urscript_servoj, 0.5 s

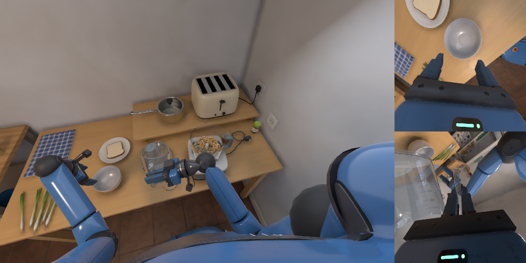R joints -21 -9 124 64 -74 -35, 364 102 336, 9 96 -26, -91 18 38, 13. L joints 27 13 105 7 -105 95, 503 406 213, 25 0 -97, -84 -50 -22, 77. Torso joints 776. Base. Camera 103 -19 915, 59 -15 -79, -25 -97 0
servoj([-0.3726, -0.1571, 2.1579, 1.1224, -1.2830, -0.6086]) # right
rq_move(220) # right
servoj([0.4790, 0.2217, 1.8339, 0.1223, -1.8299, 1.6544]) # left
rq_move(47) # left
set_torso([0.776])
set_base([0.000, 0.000, 0.0000])

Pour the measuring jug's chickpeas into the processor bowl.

servoj([-0.5633, -0.0904, 1.8420, 1.1248, -1.0613, -1.0288]) # right
rq_move(255) # right
set_base([0.000, 0.000, 0.0001])
